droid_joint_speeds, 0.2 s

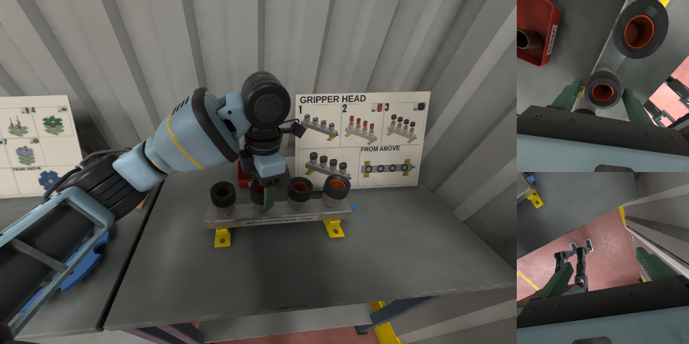R joints 34 115 24 117 -53 103 -145, 331 -397 310, 0 0 -100, 0 -100 0, 110. L joints 106 12 -62 93 78 -116 11, 495 36 139, 0 0 -100, -90 -44 0, 72. Torso joints 393. Base. Head 7 41. Camera 203 10 454, 74 9 -66, 12 -99 0

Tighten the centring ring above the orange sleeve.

[0.08, 0.06, 0.07, -0.09, 0.08, 0.09, -0.03, 0.00, 0.53, 0.07, -0.23, -0.06, 0.47, 0.13, 0.11, 0.31, -0.045, 0.000, 0.000, 0.00, 0.00, 0.00]
